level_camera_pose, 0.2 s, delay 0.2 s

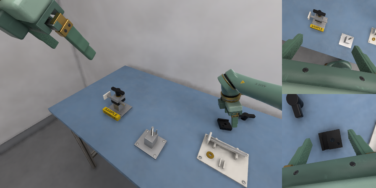R 423 462 401, 36 93 -8, -19 -1 -98, 80. L -160 96 285, 25 81 52, 88 4 -47, 110. Base. Camera 1375, 0 63 78, 100 0 0
R606616350536593492481499402080 L460524321525581552588504453110 B500500500

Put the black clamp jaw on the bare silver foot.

R604625351536593492481499402080
